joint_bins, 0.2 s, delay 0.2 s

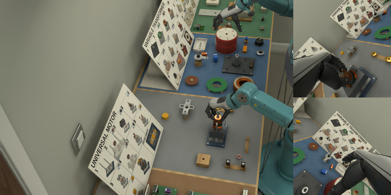R joints 9 18 -15 125 7 -91 22, 419 -209 1048, 0 0 -100, 100 0 0, 96, tips 15 -12 123, 21 106 124, 4 106 125. L joints -6 37 -9 118 26 -63 14, 389 289 973, 2 1 -100, -98 20 -1, 19, tips 16 -30 124, 25 -62 125, 6 -65 125. Torso joints 487. Base. Camera 262 1402 2280, 25 -65 -72, -96 -26 -10

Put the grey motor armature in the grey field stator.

128 128 128 128 128 128 128 255 128 128 128 128 128 128 128 128 128 128 127 127 125 127 131 127 11 128 128 128 128 128 128 128 128 128 128 128 128 128
